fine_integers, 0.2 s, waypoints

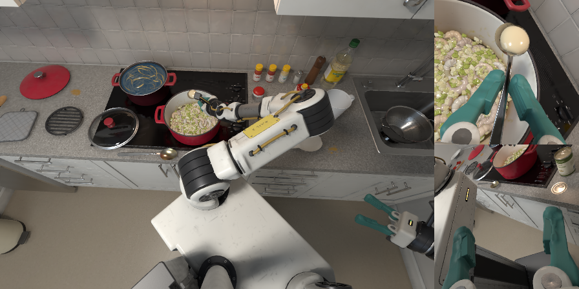R 321 -140 1252, -11 94 -32, 95 0 -32, 72. L 309 505 1100, 7 86 -50, 96 7 26, 5. Camera -14 49 1765, 31 34 -89, 74 -67 0
32092,-14024,125210,-15423,-12209,-7426,7200,30880,50495,109979,-14585,-18134,-11113,512

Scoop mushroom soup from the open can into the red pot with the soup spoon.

32072,-14142,125193,-15413,-12208,-7429,7200,30847,50464,110119,-10532,-22184,-13248,13
